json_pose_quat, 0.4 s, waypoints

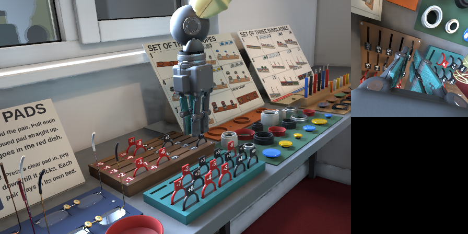R 618 -92 52, 0 0 -100, -99 11 0, 13. Camera 198 463 294, 63 -72 -30, -77 -64 -8
{"arm": {"position": [0.618, -0.092, 0.052], "rotation": [0.000, 0.667, -0.745, -0.001], "gripper": 0.013}}

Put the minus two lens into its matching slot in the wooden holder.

{"arm": {"position": [0.591, -0.034, 0.073], "rotation": [-0.002, 0.671, -0.742, 0.003]}}
